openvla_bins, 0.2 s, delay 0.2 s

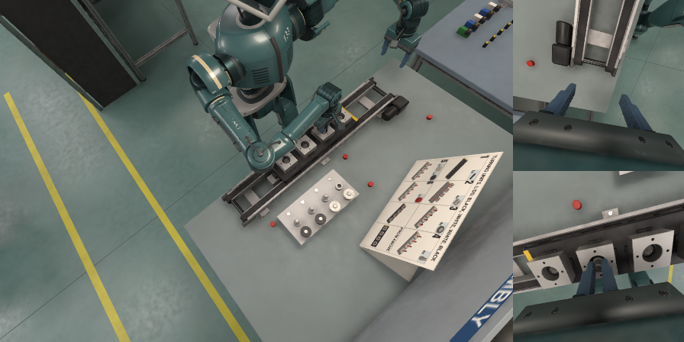R 261 -166 1055, 14 38 92, -77 62 -14, 13. L 534 -441 1057, 13 38 92, -62 -69 37, 80. Base. Camera 1943, -13 -38 -92

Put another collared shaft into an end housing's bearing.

128 128 128 128 128 128 55 128 128 128 128 128 128 185 128 128 128
